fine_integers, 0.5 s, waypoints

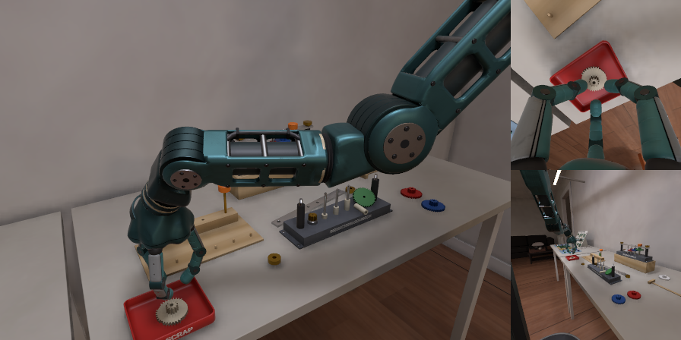R 309 489 870, 0 0 -100, -86 -52 0, 29, tips 0 -23 152, 20 12 152, -20 11 152. Base. Camera -151 546 1257, 83 -39 -40, -44 -90 -3
30914,48869,87002,-27320,15423,10,2947,0,-2325,15244,2004,1157,15208,-1968,1136,15208,0,0,0

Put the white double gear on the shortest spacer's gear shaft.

33628,43069,92002,-26054,17556,-63,2977,0,-2379,15254,2034,1128,15204,-1955,1182,15204,-1,1,5
